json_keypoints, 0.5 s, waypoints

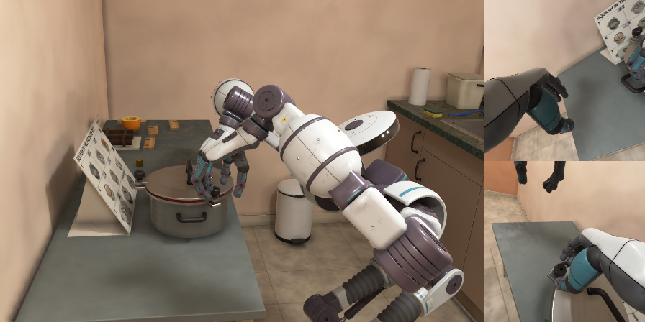R 622 -114 202, 0 0 -100, 94 34 0, 45, tips 21 25 153, 33 90 154, 9 91 154. L 701 117 279, 0 0 -100, -97 26 0, 55, tips 21 -20 153, 33 -96 154, 9 -96 154. Base. Camera 1144 1121 762, -42 -84 -34, -90 43 4
{"right": {"points": [621.7, -114.0, 322.1, 591.5, -125.1, 202.1, 652.2, -103.0, 202.2], "thumb": [21.4, 25.4, 153.3], "index": [33.4, 90.2, 154.4], "middle": [8.7, 90.7, 154.3]}, "left": {"points": [700.9, 117.0, 398.5, 664.3, 126.6, 278.6, 737.1, 107.3, 278.5], "thumb": [21.0, -20.0, 153.1], "index": [33.4, -95.5, 154.3], "middle": [9.3, -96.0, 154.3]}, "base": [0.0, 0.0, 0.000]}

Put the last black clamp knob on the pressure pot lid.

{"right": {"points": [585.7, -206.7, 365.2, 548.3, -219.8, 245.3, 622.7, -194.8, 245.1], "thumb": [21.4, 18.4, 153.3], "index": [33.4, 97.2, 154.4], "middle": [8.7, 97.7, 154.3]}, "left": {"points": [700.6, 117.4, 398.5, 663.8, 127.0, 278.5, 736.8, 107.6, 278.4], "thumb": [21.1, -19.7, 153.2], "index": [33.4, -95.6, 154.3], "middle": [9.3, -96.1, 154.3]}}
